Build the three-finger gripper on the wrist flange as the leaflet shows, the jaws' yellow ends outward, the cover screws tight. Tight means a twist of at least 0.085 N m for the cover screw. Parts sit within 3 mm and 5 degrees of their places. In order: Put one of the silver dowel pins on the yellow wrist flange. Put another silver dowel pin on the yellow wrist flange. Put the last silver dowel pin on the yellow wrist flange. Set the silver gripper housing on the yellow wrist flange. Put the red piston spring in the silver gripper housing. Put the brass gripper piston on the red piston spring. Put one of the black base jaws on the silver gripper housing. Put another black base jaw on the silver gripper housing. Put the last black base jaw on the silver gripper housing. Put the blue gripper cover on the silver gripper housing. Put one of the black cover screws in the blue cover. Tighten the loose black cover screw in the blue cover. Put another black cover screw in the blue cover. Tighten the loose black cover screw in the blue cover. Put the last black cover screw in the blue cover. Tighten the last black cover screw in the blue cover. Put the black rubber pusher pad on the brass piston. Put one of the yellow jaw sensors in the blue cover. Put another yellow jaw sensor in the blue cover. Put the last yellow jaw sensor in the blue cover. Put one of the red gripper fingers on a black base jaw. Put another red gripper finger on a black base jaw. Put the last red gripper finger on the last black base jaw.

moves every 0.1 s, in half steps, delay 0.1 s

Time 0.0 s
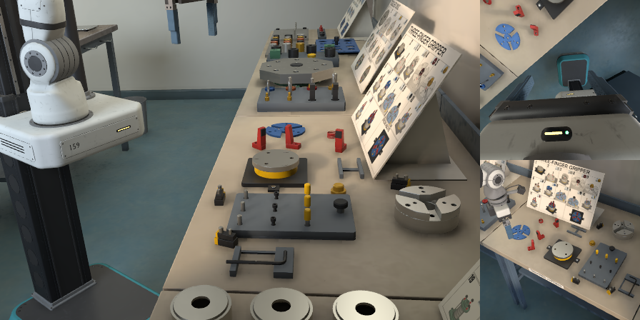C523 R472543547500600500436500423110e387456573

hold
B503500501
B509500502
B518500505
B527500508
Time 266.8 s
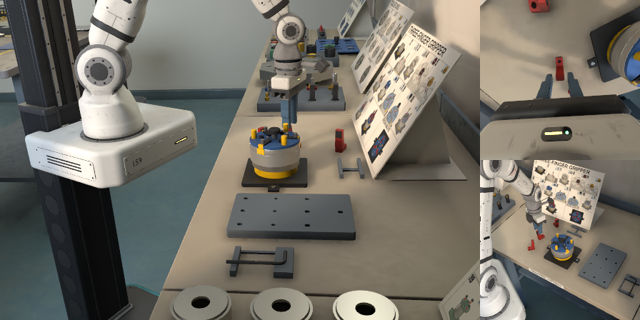C523 R526599549500600500453500412030e467468547

R500528500
R500528500
R500522500
R500512500
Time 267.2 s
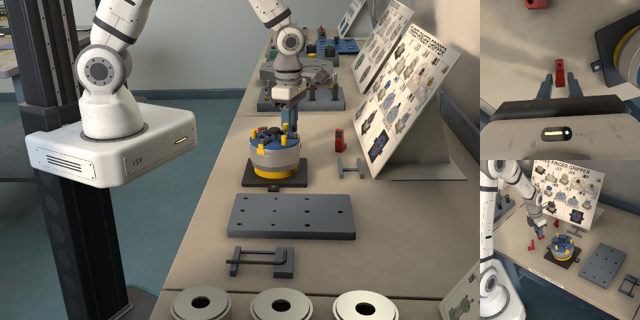C523 R526606549500600501454500411030e471471546

R500504500
hold
R498500500500500500478
hold
R500500500
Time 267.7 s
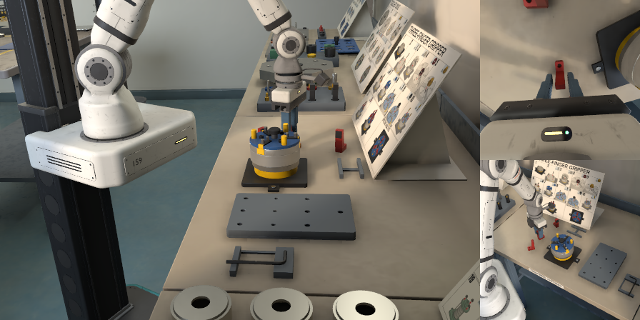C523 R526607549500600501454501411030e472471547

hold
hold
hold
hold
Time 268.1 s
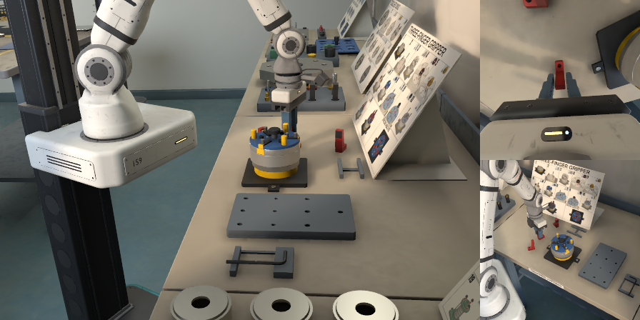C523 R526607549500600501454501411019e472471547

hold
hold
hold
R500484500500498500500
R500466498500494500500
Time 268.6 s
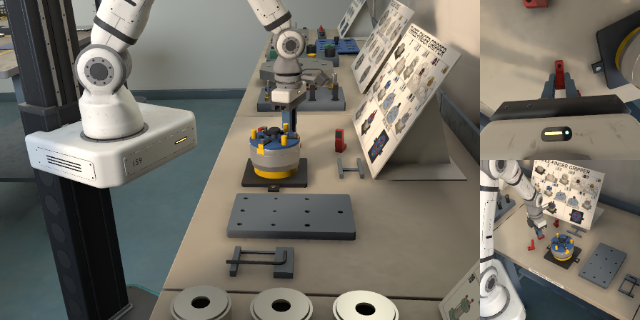C523 R526607549500600501454501411017e472471547

R498438490500490500500
R495418478500486500500
R495412458500482500500
R492420440498480500500
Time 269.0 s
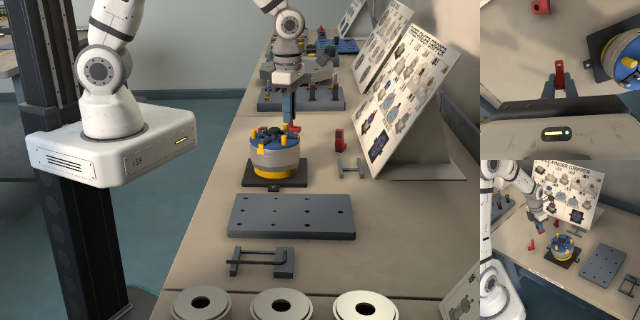C523 R525593546501600501461501408017e464466545

R490436422498480500500
R489450412498482502500
R487464404500482502500
R489476404500482500500
